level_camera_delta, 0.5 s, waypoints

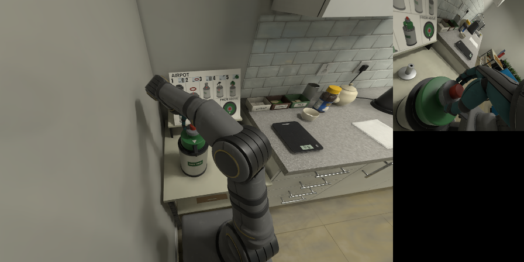R -14 398 422, 0 100 0, 99 0 12, 56, tips 10 5 104, 18 73 105, 4 73 105. Base. Camera 1480, 0 71 71, 100 0 0

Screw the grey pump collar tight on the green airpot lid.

R513430470511472503525t502487499i500512500m500514500 B500500500
